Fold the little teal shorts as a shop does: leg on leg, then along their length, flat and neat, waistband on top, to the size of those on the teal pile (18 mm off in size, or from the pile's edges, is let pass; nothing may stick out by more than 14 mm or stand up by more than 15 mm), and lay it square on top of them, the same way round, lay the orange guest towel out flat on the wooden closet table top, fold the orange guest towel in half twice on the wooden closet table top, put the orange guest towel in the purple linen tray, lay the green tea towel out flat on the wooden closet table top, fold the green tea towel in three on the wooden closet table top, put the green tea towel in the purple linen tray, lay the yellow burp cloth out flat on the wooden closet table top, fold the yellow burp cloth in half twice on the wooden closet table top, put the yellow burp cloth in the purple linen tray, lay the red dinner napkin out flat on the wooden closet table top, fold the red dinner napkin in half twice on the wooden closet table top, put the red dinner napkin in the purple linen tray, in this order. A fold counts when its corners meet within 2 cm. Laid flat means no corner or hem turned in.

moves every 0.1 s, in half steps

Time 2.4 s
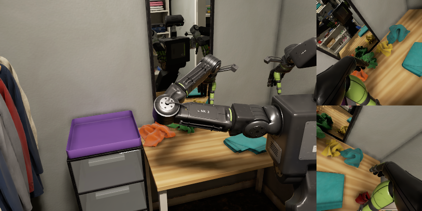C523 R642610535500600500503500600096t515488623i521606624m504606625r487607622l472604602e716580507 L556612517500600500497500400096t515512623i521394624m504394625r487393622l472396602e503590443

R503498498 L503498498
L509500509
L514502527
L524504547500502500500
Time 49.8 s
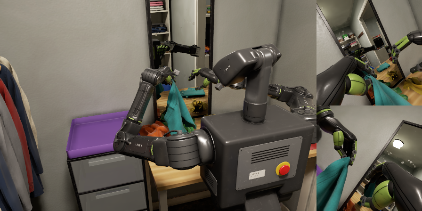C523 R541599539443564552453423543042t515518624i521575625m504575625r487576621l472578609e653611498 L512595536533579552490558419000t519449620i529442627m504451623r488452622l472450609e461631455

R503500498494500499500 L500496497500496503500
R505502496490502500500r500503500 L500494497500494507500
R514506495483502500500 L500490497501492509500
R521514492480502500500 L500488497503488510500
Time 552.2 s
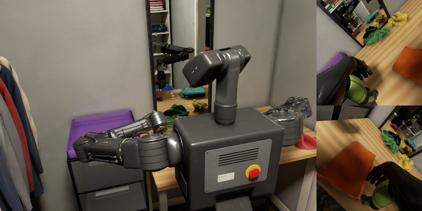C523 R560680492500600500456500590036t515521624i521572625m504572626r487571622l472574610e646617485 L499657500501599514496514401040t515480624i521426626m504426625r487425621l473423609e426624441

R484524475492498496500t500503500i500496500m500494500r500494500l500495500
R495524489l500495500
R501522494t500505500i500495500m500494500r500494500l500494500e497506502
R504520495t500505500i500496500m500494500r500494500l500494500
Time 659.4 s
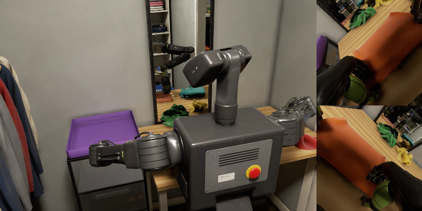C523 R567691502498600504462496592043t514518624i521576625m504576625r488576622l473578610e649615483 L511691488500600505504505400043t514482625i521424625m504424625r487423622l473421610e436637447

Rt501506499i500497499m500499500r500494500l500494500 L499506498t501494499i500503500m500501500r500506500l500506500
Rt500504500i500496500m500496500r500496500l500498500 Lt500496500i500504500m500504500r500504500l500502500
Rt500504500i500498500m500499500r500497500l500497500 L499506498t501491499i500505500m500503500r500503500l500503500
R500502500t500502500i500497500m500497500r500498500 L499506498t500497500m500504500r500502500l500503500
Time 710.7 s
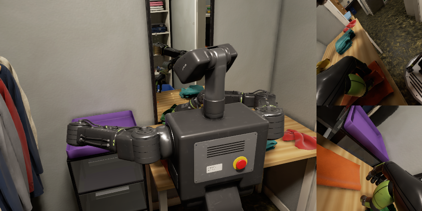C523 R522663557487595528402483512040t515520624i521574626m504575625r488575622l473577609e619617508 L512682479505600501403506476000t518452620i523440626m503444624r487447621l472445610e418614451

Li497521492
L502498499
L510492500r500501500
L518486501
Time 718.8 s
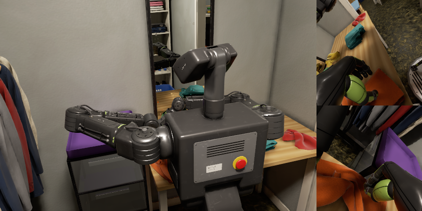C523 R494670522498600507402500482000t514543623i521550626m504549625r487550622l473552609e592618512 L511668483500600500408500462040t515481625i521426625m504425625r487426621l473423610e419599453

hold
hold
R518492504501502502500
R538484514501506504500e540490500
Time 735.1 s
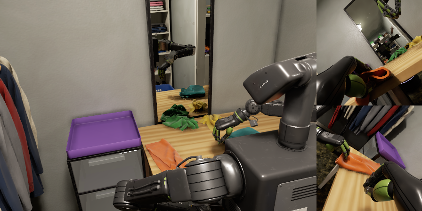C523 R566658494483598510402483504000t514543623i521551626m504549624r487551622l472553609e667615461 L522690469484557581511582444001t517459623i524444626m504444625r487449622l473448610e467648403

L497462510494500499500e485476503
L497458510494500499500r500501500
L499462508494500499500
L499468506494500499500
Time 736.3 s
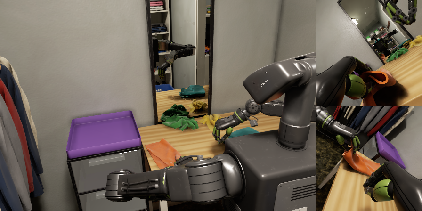C523 R565658494483598510402483504000t514543623i521551626m504549624r487551622l472553609e667615461 L521674473485567573513575435001t517460623i525444626m505444625r487450622l473448609e461638404

L500422510482498496500e485450513
L500424507479498495500e488450514
L500422507480498497500e489448515
L499422508482500496500e492448513
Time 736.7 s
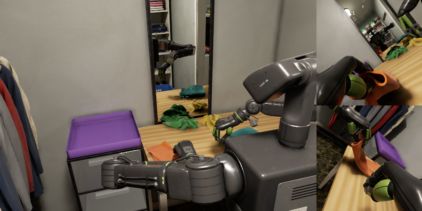C523 R566658494483598510402483504000t514543623i521551626m504549624r487551622l472553609e667615461 L521658475486577563517564425001t517460623i525444626m505444625r487450622l473448609e458627407

L499424508482500496500e492448513
L498424507483500497500e495448511
L499424506485500496500e497446510
L499426506485500496500e500446510
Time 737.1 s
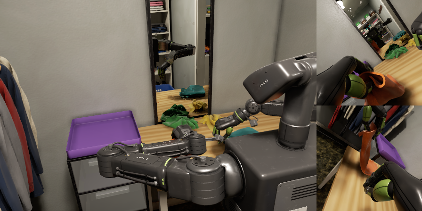C523 R565658494483598510402483504000t514543623i521551626m504549624r487551622l472553609e667615461 L521642477488584553518554418000t517460623i525444626m505444625r487450622l473448609e457615409

L499428506483500497500e500450510
L501426504485500496500t503469484e503450510
L501430502485500496500
L500436500485500496500l500501500
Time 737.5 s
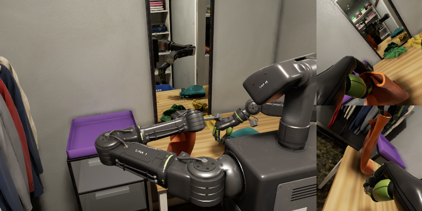C523 R566658494483598510402483504000t514543623i521551626m504549624r487551622l472553609e667616461 L521628477491590543519544412001t517460623i524445625m505444625r487450622l473448609e457605411

L500440500486500498500
L501442502487500499500
L501442502489500498500
L500442500490500497500
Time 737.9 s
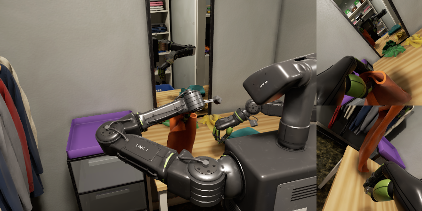C523 R566658494483598510402483504000t514543623i521551626m504549624r487551622l472553609e667616461 L521616478492594534520534408001t517460623i524445625m505445625r487450622l473449610e459597413

L502446499492500499500
L502448499492500499500
L499450498492500499500e508468504
L499452498490500497500
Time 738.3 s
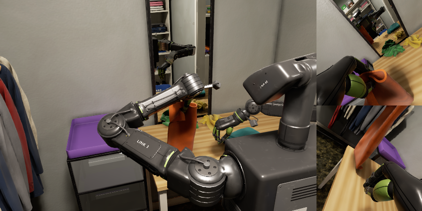C523 R566658494483598510402483504000t514543623i521551626m504549624r487551622l472553609e667615461 L521605478494596527520528406001t517460623i524445625m505445625r487450622l473449610e461591414

L500454500490500497500
L498458501492500499500
L500466500494500499500
L499476498
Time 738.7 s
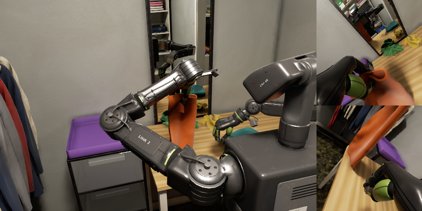C523 R566658494483598510402483504000t514543623i521551626m504549624r487551622l472553609e667615461 L520597478495598521521522405000t517460623i524445625m505445625r487450622l473449610e464586415

L500486497497500500500
L500494497
hold
hold
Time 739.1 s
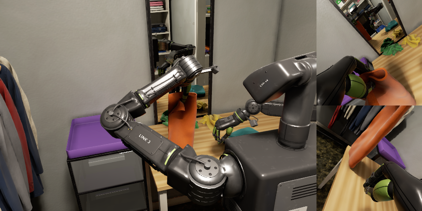C523 R566658494483598510402483504000t514543623i521551626m504549624r487551622l472553609e667615461 L520595478495598520521521404000t517460623i524445625m505445625r487450622l473449610e464585416

hold
hold
hold
hold
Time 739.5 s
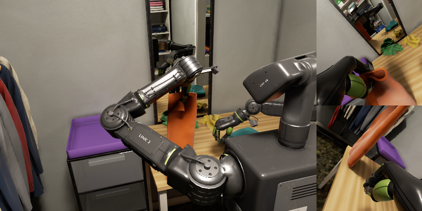C523 R566658494483598510402483504000t514543623i521551626m504549624r487551622l472553609e667615461 L520595478495598520521521404000t517460623i524445625m505445625r487450622l473449610e464585416

hold
hold
hold
hold
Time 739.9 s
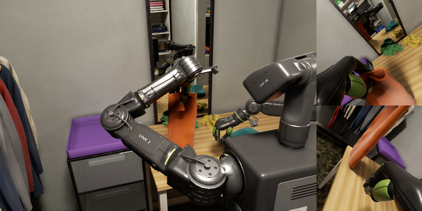C523 R566658494483598510402483504000t514543623i521551626m504549624r487551622l472553609e667615461 L520595478495598520521521404000t517460623i524445625m505445625r487450622l473449610e464585416

hold
hold
hold
L503496498500502500500
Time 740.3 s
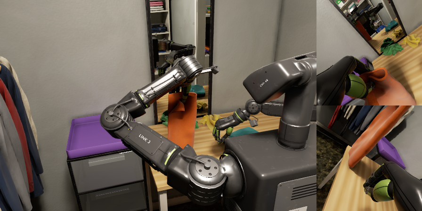C523 R566658494483598510402483504000t514543623i521551626m504549624r487551622l472553609e667615461 L520595478495598520521521404000t517460623i524445625m505445625r487450622l473449609e464585416

L509496499500504500500
L513494498500506500500
L514494499500510500500
L513496501500510500500
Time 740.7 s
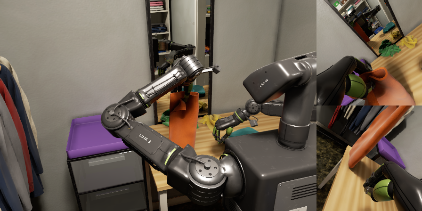C523 R566658494483598510402483504000t514543623i521551626m504549624r487551622l472553609e667615461 L523594478496598520516521404000t517460623i524445625m505445625r487450622l473449610e465585416

L508498501500510500500
L505498504500508500500r500501500
L502498506502506499500
L499504513
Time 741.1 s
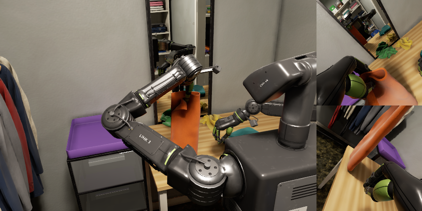C523 R566658494483598510402483504000t514543623i521551626m504549624r487551622l472553609e667615461 L524595479498598521510521403000t517460623i524445625m505445625r487451622l473449610e465586417

L496510518501500502500
L494516522501498502500
L493518525503496500500
L493518525
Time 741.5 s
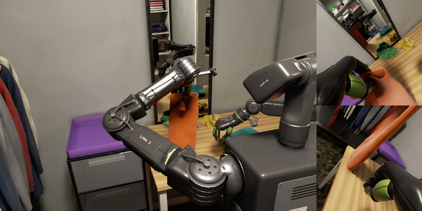C523 R566658494483598510402483504000t514543623i521551626m504549624r487551622l472553609e667615461 L523598485497598522511522403000t517460623i524445625m505445625r487451622l473449609e465588418

L492520526502496499500
L492522526503496500500
L493524525e500510503
L493528525503496500500
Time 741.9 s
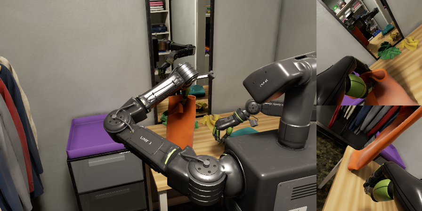C523 R566658494483598510402483504000t514543623i521551626m504549624r487551622l472553609e667615461 L521603491496597523513523404000t517460623i524445625m505445625r487451622l473449609e465591419

L491528524503496500500
L490532527503496500500
L490534527503496500500
L490534527504496499500
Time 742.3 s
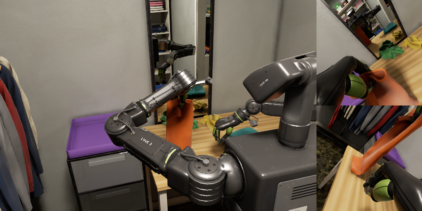C523 R566658494483598510402483504000t514543623i521551626m504549624r487551622l472553609e667615461 L519610497495597525516525405000t517460623i524445625m505445625r487451622l473449609e465595420

L490532527506496501500
L491532529504496502500
L491530529503496500500
L491528529504498499500
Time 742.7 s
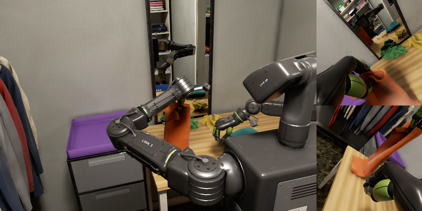C523 R566658494483598510402483504000t514543623i521551626m504549624r487551622l472553609e667615461 L516619505494596527519528406000t517460623i524445625m505445625r487451622l473449609e466601421

L492530526506498501500
L489530525506498501500
L490530527506500501500
L492528526506500501500
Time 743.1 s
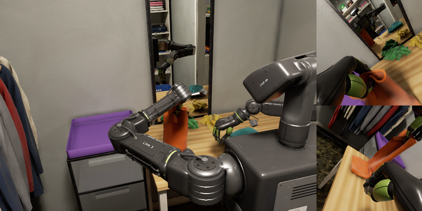C523 R566658494483598510402483504000t514543623i521551626m504549624r487551622l472553609e667615461 L514625510494595530520531407000t517460623i524445625m505445625r487451622l473449609e466604422

L493528525506498501500e505512506
L494522519504498502500
L497514512504500502500
L498504507503500500500
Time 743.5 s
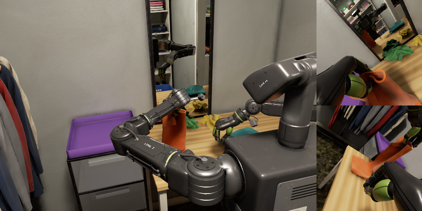C523 R566658494483598510402483504000t514543623i521551626m504549624r487551622l472553609e667615461 L513630515492594533520534408000t517460623i524445626m505445625r487451622l473449609e467606423

hold
L500498497
hold
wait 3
L500498500
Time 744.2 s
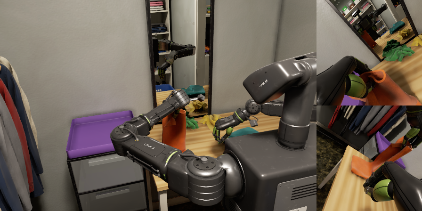C523 R566658494483598510402483504000t514543623i521551626m504549624r487551622l472553609e667615461 L513630516492594533520534408000t517460623i524445626m505445625r487451622l473449609e467607423

L499504506502500499500
L498512514504500499500
L496522525508500497500t501476490i496515494m500508497r500498500l499498500
L494530532509500496500t499491497i496506498m499503499r500495500l500495500
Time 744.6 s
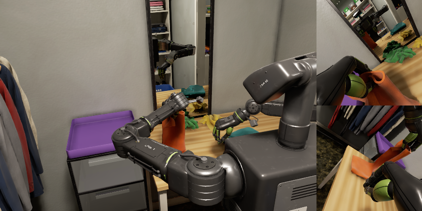C523 R566658494483598510402483504000t514543623i521551626m504549624r487551622l472553609e667615461 L512634520494593537521537410001t517460624i524444626m505444626r487450622l473448609e468609423

L491532529509500496500t498501501i497500500m499500500r500493500
L491530521510498497500t499503501i497499500m500499500r500494500l500495500
L492530516512498496500i498500499m500499499l500495500
L493532510511500495500t499501500
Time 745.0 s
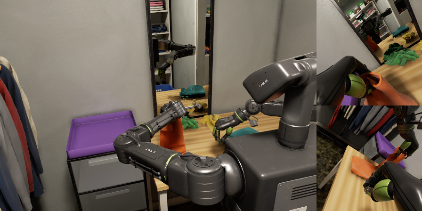C523 R566658494483598510402483504000t514543623i521551626m504549624r487551622l472553609e667615461 L510642526497590544523544413006t515464625i520443625m504442625r487443622l473441609e468616423

L489532505516500491500
L488532504519498489500e489534481
L490532500519498486500m500501500
L492530496518498484500i501501500
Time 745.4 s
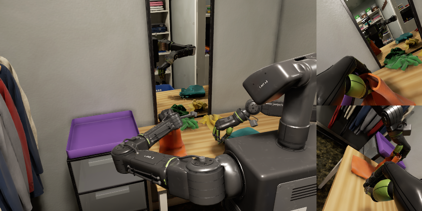C523 R566658494483598510402483504000t514543623i521551626m504549624r487551622l472553609e667616461 L508649527504584555528552419007t514464625i520443625m504442625r487443622l473440609e467622420

L495528489518496484500
L495528484520496483500t501499499
L497528475519496481500
L496526468517494483500t501498499m501501499
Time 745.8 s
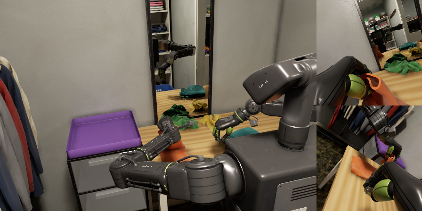C523 R566658494483598510402483504000t514543623i521551626m504549624r487551622l472553609e667616461 L508655523512575566537558427006t515464624i521443625m504443625r487443622l473440609e465632413

L497524465517494483500
L497524465517496483500m500501500
L499524468515496484500t501497499i500502499r500505500l500506500
L500524470514494485500t501493498i500504498m500502499e502530469
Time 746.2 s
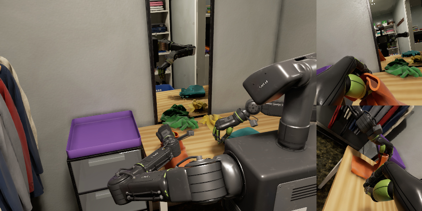C523 R565658494483598510402483504000t514543623i521551626m504549624r487551622l472553609e667616461 L507660517518564574547561436005t515463624i521444625m504443625r487445622l473443610e464642405

L500522470512494486500t501491498i500505499e503528470
L499520468512494486500t501492498e503530470
L499522468512494486500t501491497i499505498m500502499
L499520468513496488500t501493497i499505498r500501500l500501500
